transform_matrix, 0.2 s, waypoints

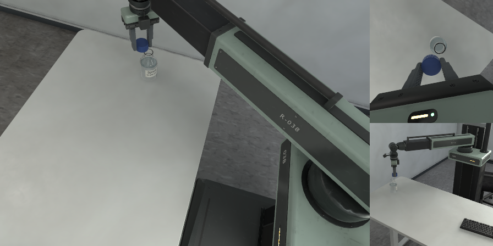R 647 -398 206, 0 0 -100, -76 -65 0, 45. Camera 391 243 854, 3 -50 -86, -96 -26 11
matrix: 0.646 -0.764 -0.003 0.647 -0.764 -0.646 0.000 -0.398 -0.002 0.002 -1.000 0.206; gripper: 0.045

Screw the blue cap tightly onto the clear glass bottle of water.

matrix: 0.618 -0.786 -0.003 0.640 -0.786 -0.619 0.000 -0.423 -0.002 0.002 -1.000 0.205; gripper: 0.044
